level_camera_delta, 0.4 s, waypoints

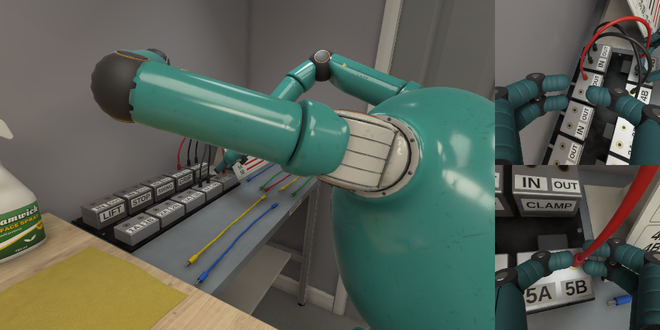R -81 347 957, -44 69 58, 57 -28 77, 8, tips 0 -13 130, 12 13 131, -12 13 131. L -228 162 859, -3 70 72, 94 27 -22, 16, tips 0 17 130, 12 -16 131, -12 -17 131. Base. Camera 1262, 1 33 94, 100 -3 0

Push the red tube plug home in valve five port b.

R500500499500500500496t500499500i500493500m500499500 L500500500500500500499t500501500i500500500m500500500 B500500500
